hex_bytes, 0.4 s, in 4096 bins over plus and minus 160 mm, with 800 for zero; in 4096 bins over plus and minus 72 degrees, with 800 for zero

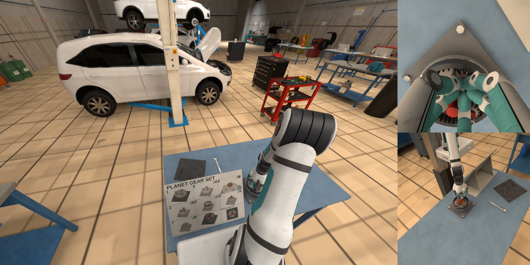R 351 791 449, 0 100 0, -15 0 99, 8, tips 0 -12 145, 11 -3 145, 7 10 144, -6 10 145, -12 -5 145. Base. Camera 883, 0 63 78, 100 0 0

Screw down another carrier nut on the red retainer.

8098067FA804805CEFF9B8008008007F37FD7F4800800800800800800800800800800800800
